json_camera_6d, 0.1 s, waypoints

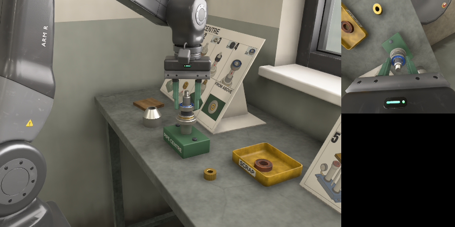R 41 -25 832, 0 92 39, -100 -2 5, 40. Base. Camera 425, 0 -92 -39
{"arm": {"position": [0.041, -0.025, 0.832], "rotation": [-0.052, 0.391, -0.919, -0.999, -0.021, 0.048], "gripper": 0.040}, "base": [0.000, 0.000, 0.000]}

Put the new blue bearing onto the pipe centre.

{"arm": {"position": [0.040, -0.023, 0.833], "rotation": [-0.053, 0.387, -0.921, -0.999, -0.023, 0.048], "gripper": 0.058}, "base": [0.000, 0.000, 0.000]}
